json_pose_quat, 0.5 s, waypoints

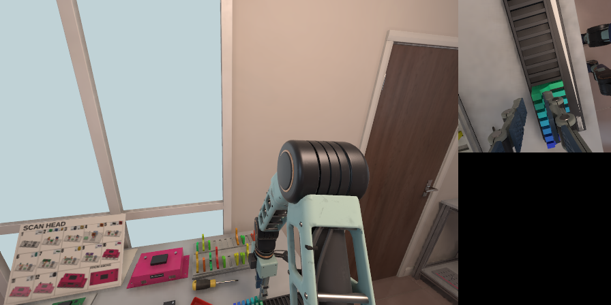R 395 -79 103, 0 0 -100, -100 1 0, 27. Base. Camera 12 117 757, 94 -18 -28, -19 -98 0
{"arm": {"position": [0.395, -0.079, 0.103], "rotation": [0.001, -0.703, 0.711, 0.000], "gripper": 0.027}, "base": [0.000, 0.000, 0.000]}

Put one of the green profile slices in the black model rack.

{"arm": {"position": [0.463, -0.022, 0.128], "rotation": [0.000, -0.703, 0.711, 0.001]}}
